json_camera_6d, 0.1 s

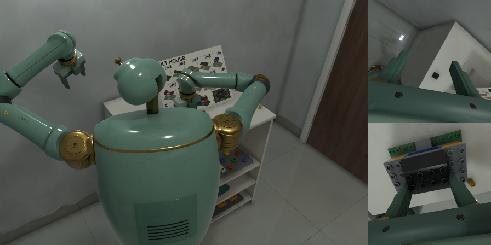R 11 -14 1379, -2 78 62, 85 -31 42, 63. L -432 -172 1204, -11 45 89, 60 -68 42, 73. Base. Camera 926, 2 -79 -61
{"right": {"position": [0.011, -0.014, 1.379], "rotation": [-0.522, -0.537, 0.662, 0.853, -0.311, 0.420], "gripper": 0.063}, "left": {"position": [-0.432, -0.172, 1.204], "rotation": [-0.791, -0.578, 0.199, 0.602, -0.680, 0.419], "gripper": 0.073}, "base": [0.000, 0.000, 0.000]}

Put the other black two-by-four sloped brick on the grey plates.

{"right": {"position": [0.011, -0.014, 1.378], "rotation": [-0.522, -0.538, 0.662, 0.853, -0.311, 0.419], "gripper": 0.077}, "left": {"position": [-0.432, -0.172, 1.204], "rotation": [-0.791, -0.578, 0.199, 0.602, -0.680, 0.419], "gripper": 0.073}, "base": [0.000, 0.000, 0.000]}
